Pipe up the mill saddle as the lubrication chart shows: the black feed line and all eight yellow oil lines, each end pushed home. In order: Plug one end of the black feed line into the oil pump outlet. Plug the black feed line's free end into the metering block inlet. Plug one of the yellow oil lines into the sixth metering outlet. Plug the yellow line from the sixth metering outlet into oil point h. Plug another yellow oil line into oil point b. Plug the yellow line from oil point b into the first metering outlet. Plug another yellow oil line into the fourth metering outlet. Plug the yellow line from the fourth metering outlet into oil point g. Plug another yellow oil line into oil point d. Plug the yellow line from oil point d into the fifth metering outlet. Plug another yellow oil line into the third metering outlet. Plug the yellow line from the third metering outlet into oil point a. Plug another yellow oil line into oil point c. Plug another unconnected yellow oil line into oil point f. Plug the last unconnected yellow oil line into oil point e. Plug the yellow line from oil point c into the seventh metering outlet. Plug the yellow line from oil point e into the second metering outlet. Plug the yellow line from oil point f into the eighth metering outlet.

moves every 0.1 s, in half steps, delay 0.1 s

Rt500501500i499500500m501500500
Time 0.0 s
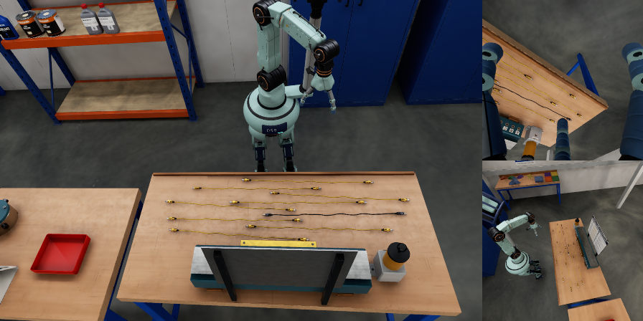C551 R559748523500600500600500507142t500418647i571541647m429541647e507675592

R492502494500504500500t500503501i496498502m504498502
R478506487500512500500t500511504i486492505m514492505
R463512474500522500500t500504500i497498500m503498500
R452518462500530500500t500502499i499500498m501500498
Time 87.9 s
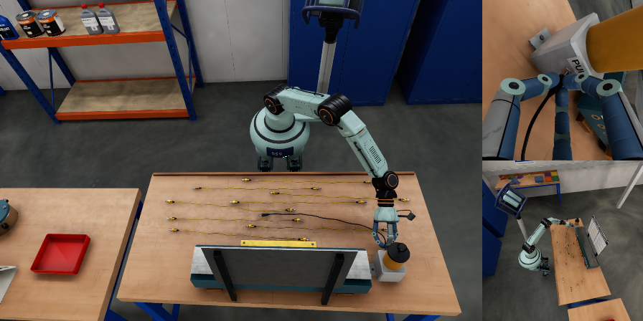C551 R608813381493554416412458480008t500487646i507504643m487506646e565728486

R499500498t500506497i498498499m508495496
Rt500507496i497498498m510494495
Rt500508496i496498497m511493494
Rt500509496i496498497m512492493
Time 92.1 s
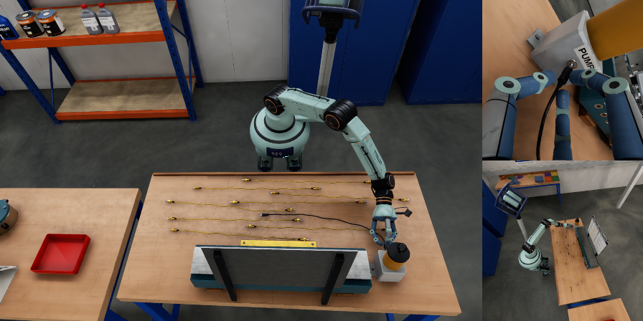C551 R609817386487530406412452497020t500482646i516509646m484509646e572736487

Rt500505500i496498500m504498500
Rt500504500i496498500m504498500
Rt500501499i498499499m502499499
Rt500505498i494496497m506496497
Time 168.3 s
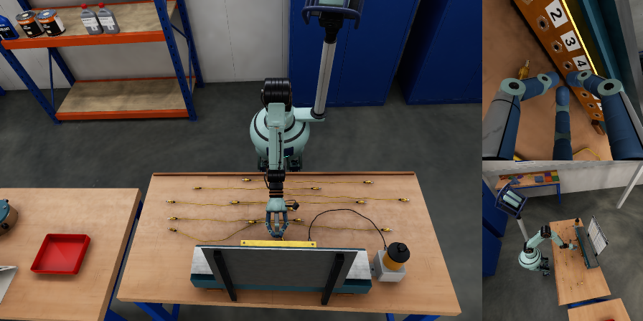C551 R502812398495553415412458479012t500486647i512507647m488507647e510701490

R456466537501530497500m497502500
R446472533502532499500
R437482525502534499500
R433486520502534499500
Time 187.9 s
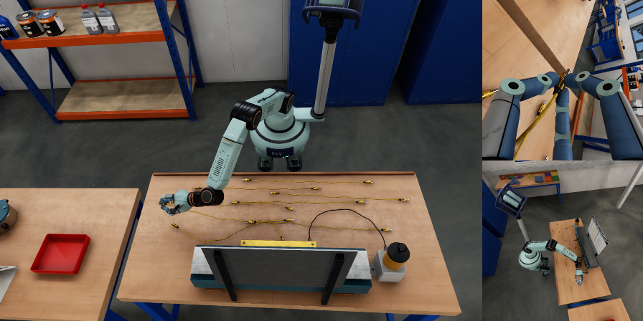C551 R383791430408537515496453588010t500486646i509505645m487507646e479722483

R484428514503496514500
R484432510502496512500
R486440509502498512500
R488448507502498510500
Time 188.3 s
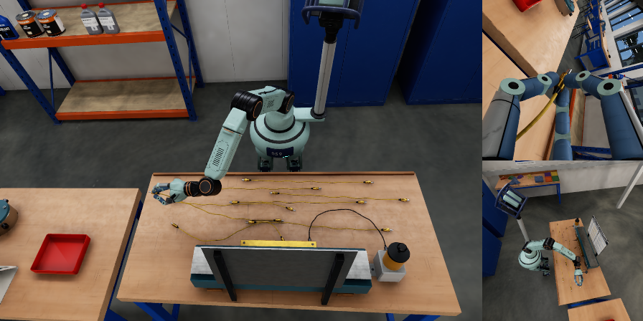C551 R380775433405527512498452588010t500486646i509505644m487507646e480714488

R491460505501498508500
R495476504
R496488501i500499500m504498498
R498496501501500502500
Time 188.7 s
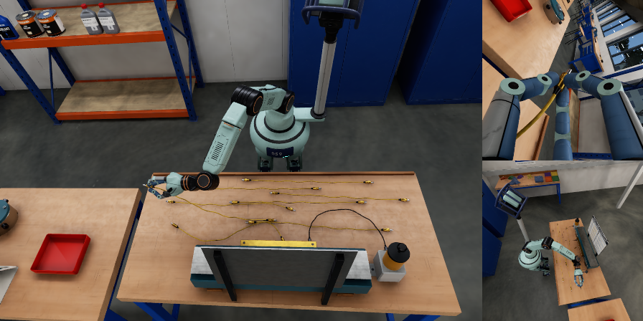C551 R378767434403522512500451587010t500486646i509505644m487507646e481711490

hold
hold
hold
R499488503
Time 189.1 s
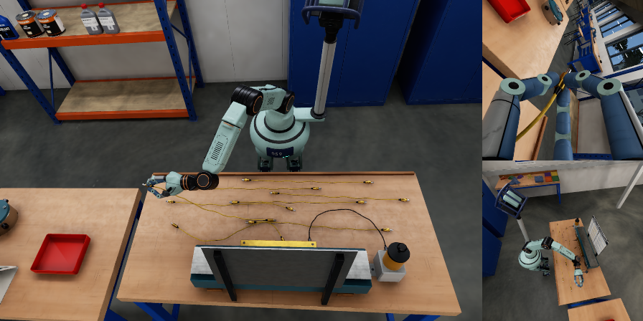C551 R377766434403521512500451587010t500486646i510504644m488508646e481711490

R495472504499498503500
R489454506500498506500
R486444507500498506500
R483436506500498506500i499500500
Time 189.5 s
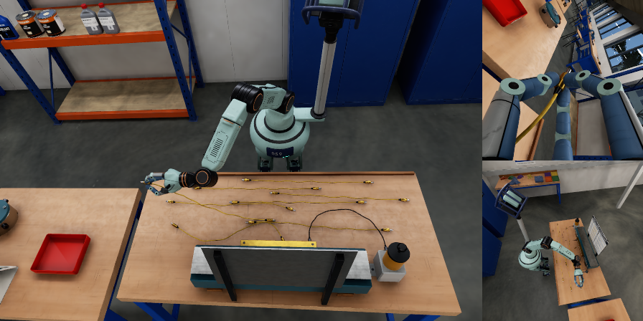C551 R376760435402519511500451587010t500486646i510504644m488508646e481709492

R483436506500496506500
R485436505500496506500
R485436505501498508500
R483436506501498508500
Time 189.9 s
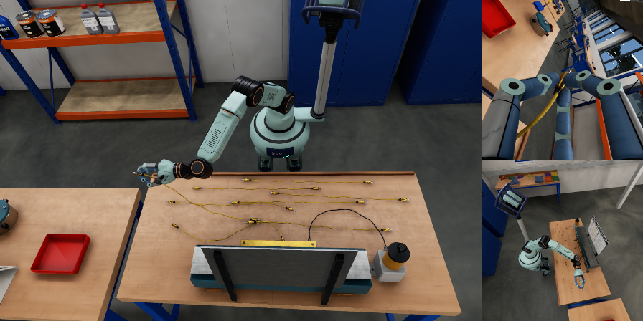C551 R373746436401514508500451587010t500487646i510505645m488508646e482704496

R481436507500498506500
R484436508502498506500
R486434509500496506500
R488432509500498506500
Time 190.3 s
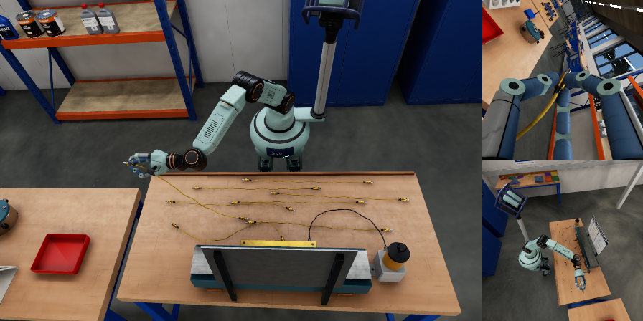C551 R369732438401509507502450587010t500487646i510505645m488508646e482702499

R488436507500500506500t500503498i499500500m502496498
R488436502500500506500
R491436503
R491438505501500504500
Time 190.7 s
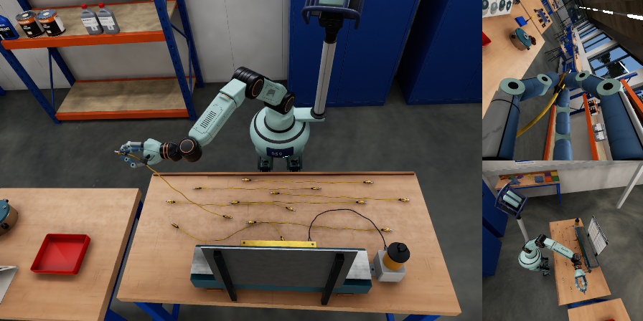C551 R366717439400505506503450587010t500487646i509505645m488507646e482699502

R491436505500500506500
R491436505500500506500
R491438505500500506500
R489436504
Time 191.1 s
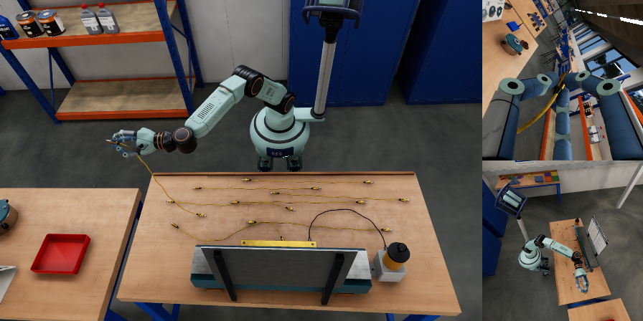C551 R364703440400501507505450586010t500486646i509505645m488507646e482698503

R489438504501498504500m503498499
R491444505502498506500
R495452504499500504500
R496464501
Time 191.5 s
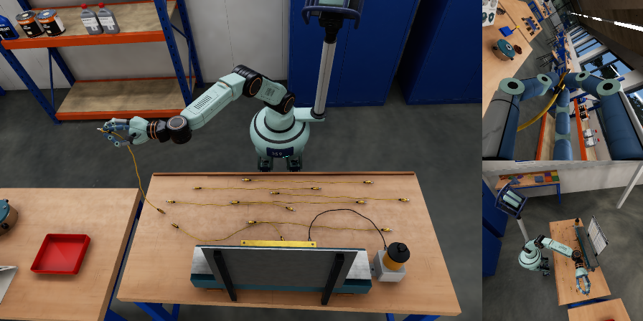C551 R362690441400498506506450586010t500487646i509505645m488508646e480699504

R498476501501500502500
R498488501
hold
hold
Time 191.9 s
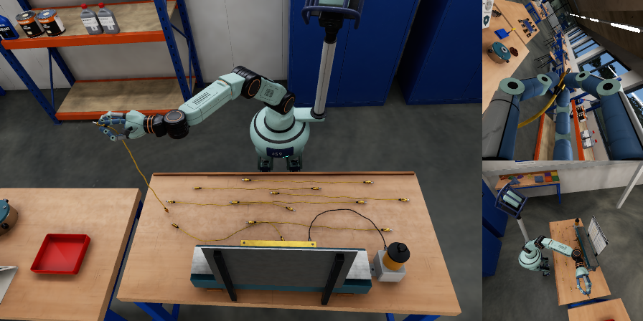C551 R361684442400497506507450586010t500487646i509505645m488508646e479700503

hold
hold
hold
hold
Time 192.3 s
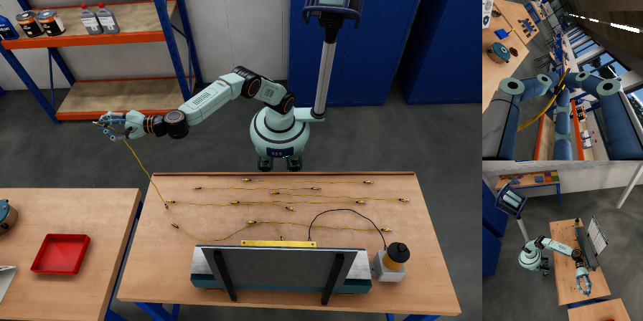C551 R361684442400497506507450586010t500487646i509505645m488508646e479700503

hold
hold
hold
Rm504497498
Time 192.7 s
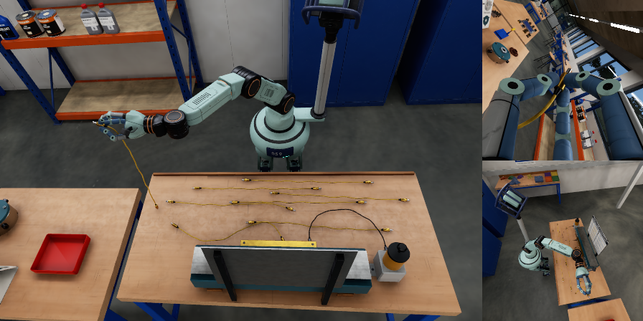C551 R361684442400497506507450586010t500487646i509505645m487508646e479700503

hold
hold
hold
hold
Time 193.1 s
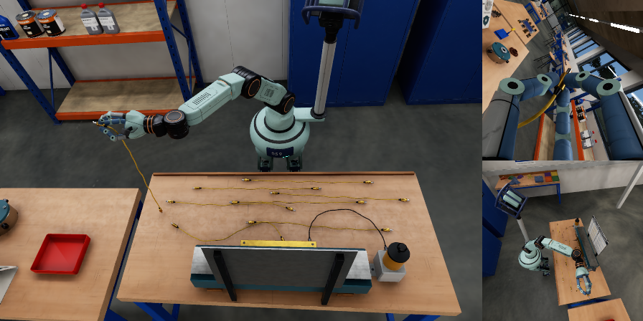C551 R361684442400497506507450586010t500487646i509505645m488508646e479700503

hold
hold
hold
hold
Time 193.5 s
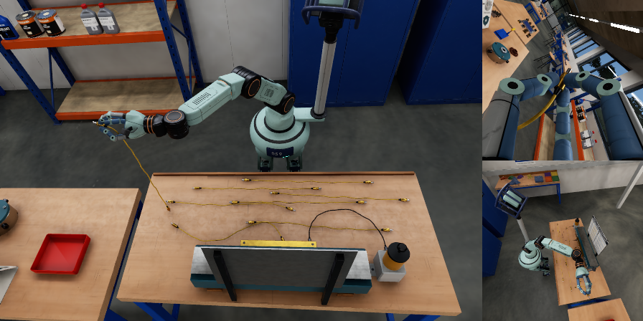C551 R361684442400497506507450586010t500487646i509505645m488508646e479700503

hold
hold
hold
hold
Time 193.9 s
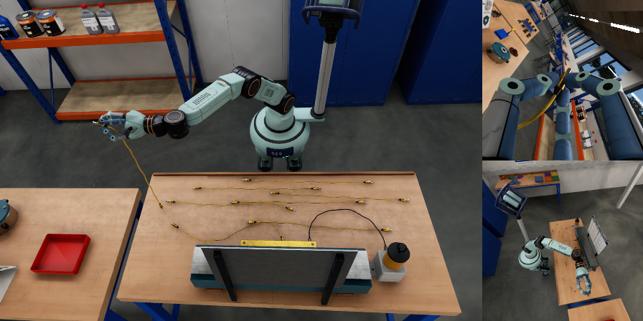C551 R361684442400497506507450586010t500487646i509505645m488508646e479700503

hold
hold
hold
hold
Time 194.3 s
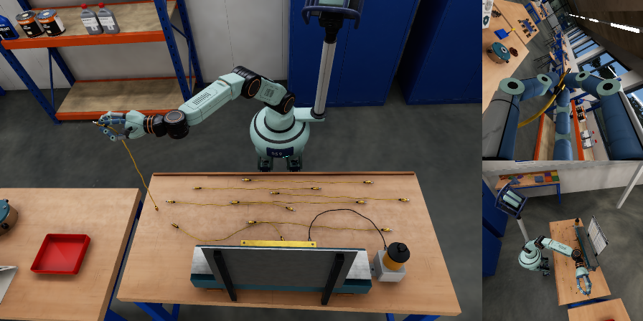C551 R361684442400497506507450586010t500487646i509505645m488508646e479700503

hold
hold
hold
hold
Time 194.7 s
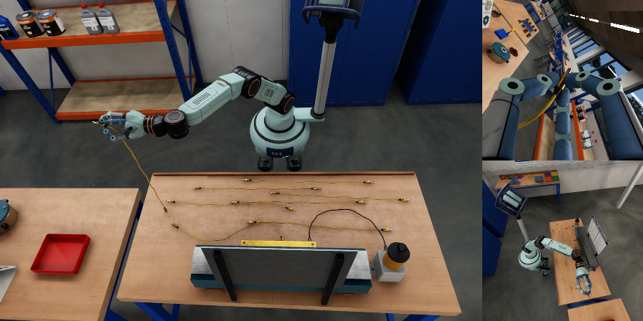C551 R361684442400497506507450586010t500487646i509505645m488508646e479700503

hold
hold
hold
hold
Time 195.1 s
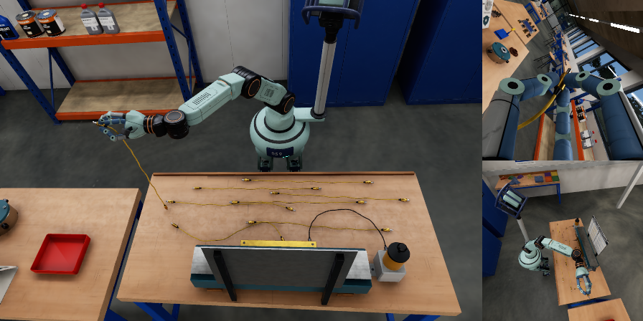C551 R361684442400497506507450586010t500487646i509505645m488508646e479700503

hold
hold
hold
hold
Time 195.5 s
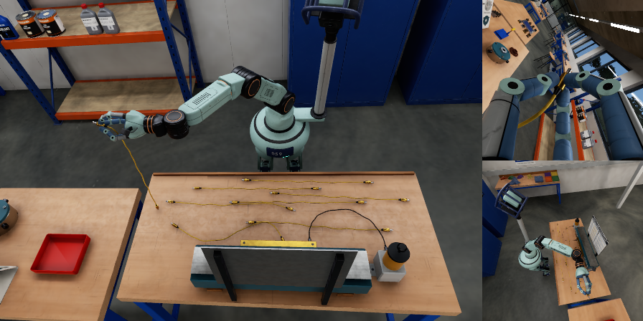C551 R361684442400497506507450586010t500487646i509505645m488508646e479700503

hold
hold
hold
Rt500502500m505497498
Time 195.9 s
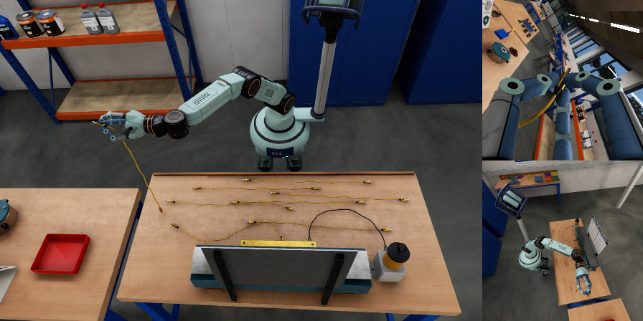C551 R361684442400497506507450586010t500487646i509505645m488508646e479700503

hold
hold
hold
hold
